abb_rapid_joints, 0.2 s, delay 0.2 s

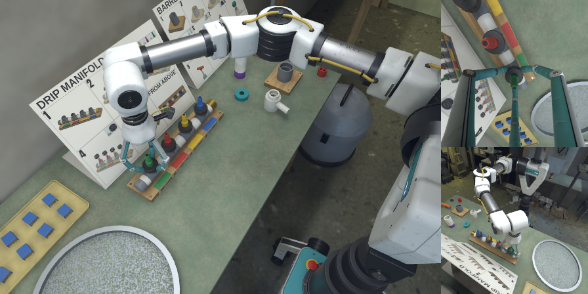R joints 97 4 -93 58 -87 88 113, 623 104 77, 0 0 -100, -51 86 0, 36, tips 0 -24 199, 20 10 199, -22 15 200. Torso joints 279. Base. Camera 223 403 827, 29 -49 -82, -85 -52 1
MoveAbsJ [97.5,4.4,-93.2,57.8,-86.8,88.5,112.6], vmax, fine, tool0;
g_MoveTo 36.5;
Set_thumb [0.0,-24.2,199.3];
Set_index [20.5,9.9,198.7];
Set_middle [-22.5,14.8,199.6];
Set_torso [279.0];
Set_base [0.0,0.0,0.0];

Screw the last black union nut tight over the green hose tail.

MoveAbsJ [97.6,4.2,-93.3,57.7,-87.2,88.1,110.6], vmax, fine, tool0;
g_MoveTo 38.7;
Set_thumb [0.0,-25.6,199.4];
Set_index [21.8,10.9,198.8];
Set_middle [-23.9,15.3,199.6];
Set_base [0.1,0.1,0.0];
